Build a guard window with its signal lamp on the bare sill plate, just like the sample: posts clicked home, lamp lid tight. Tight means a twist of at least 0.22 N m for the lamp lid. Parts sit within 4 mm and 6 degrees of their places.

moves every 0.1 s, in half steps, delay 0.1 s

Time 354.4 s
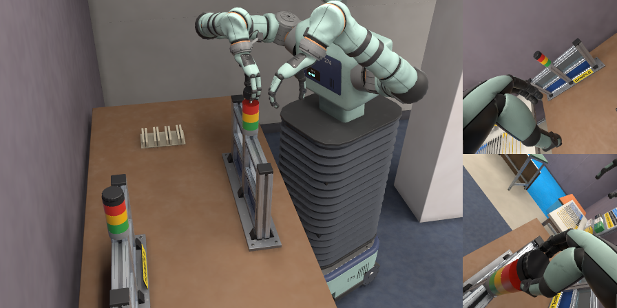C536 R516687589500600500536501407042t512513604i518568605m503567605e481669674 L535653519505600496588498547059t510496604i518424605m504425605e612655540

hold
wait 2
R500502504
R500506504497500503500
R500506504
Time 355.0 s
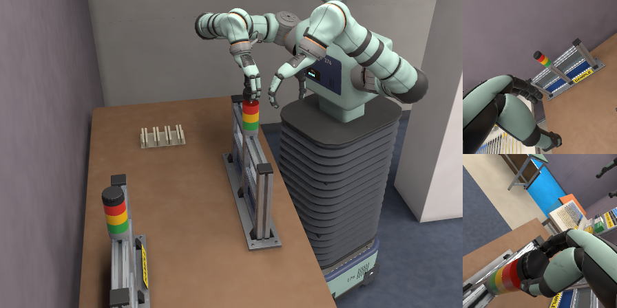C536 R516688589499600499536500407042t512513604i518568605m503567605e481670674 L535653519505600496588498547059t510496604i518424605m504425605e612655540

R500504504
R500504504
R501502503
R501502503
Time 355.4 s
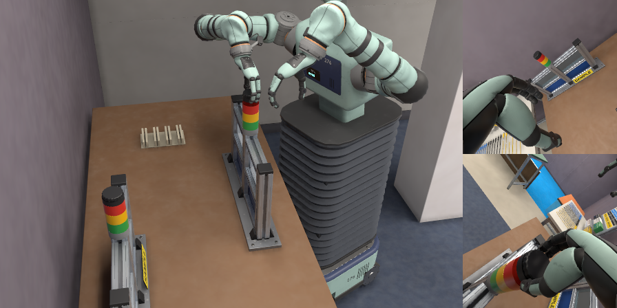C536 R515690589498600499535500407042t512513604i518568605m503567605e481671675 L535653519505600496588498547059t510496604i518424605m504425605e612655540

hold
R500500504
R500500504
R501502503
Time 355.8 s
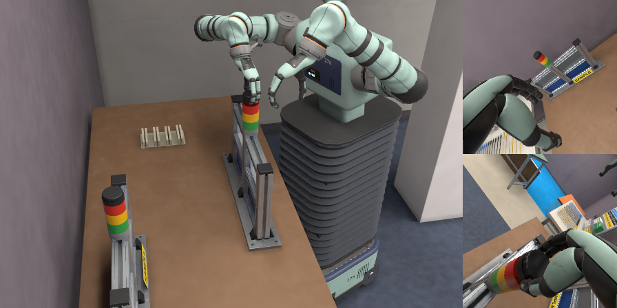C536 R515690589498600499536500407042t512513604i518568605m503567605e480672675 L535653519505600496588498547059t510496604i518424605m504425605e612655540

R501502503
R500502504
R500502504
R501502503
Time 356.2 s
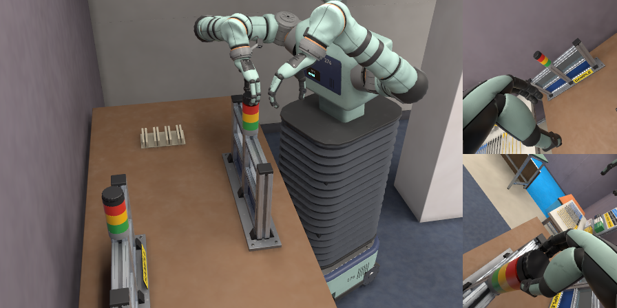C536 R515692589498600499536500407042t513513604i518568605m503567605e480672675 L535653518505600496588498547059t510496604i518424605m504425605e612655540

R500504504t501515498i499489499m501494499
R500506504t501516497i499488498
R501496503t502517497i499487498m501493499
hold
